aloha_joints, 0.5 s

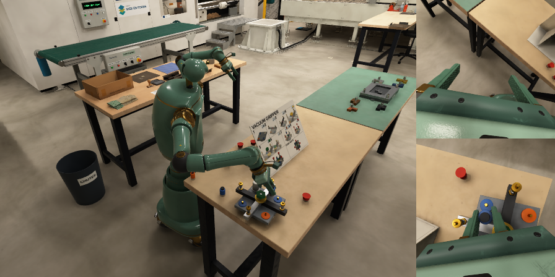R joints 50 85 -34 97 -125 78 -2, 531 -549 105, 52 -8 -85, -15 -99 0, 27. L joints 71 123 -36 129 -85 74 -13, 369 435 277, 61 -10 -79, -17 -99 0, 110. Torso joints 257. Base. Camera 346 -1427 953, -9 83 -55, 100 8 -5
[1.246, 2.144, -0.625, 2.250, -1.483, 1.298, -0.234, 1.00, 0.879, 1.484, -0.597, 1.686, -2.187, 1.353, -0.038, 0.24, 0.257, 0.000, 0.000, 0.000]

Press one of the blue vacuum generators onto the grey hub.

[1.246, 2.144, -0.625, 2.249, -1.484, 1.298, -0.234, 1.00, 0.905, 1.440, -0.597, 1.646, -2.222, 1.384, -0.071, 0.15, 0.257, 0.000, 0.000, 0.000]
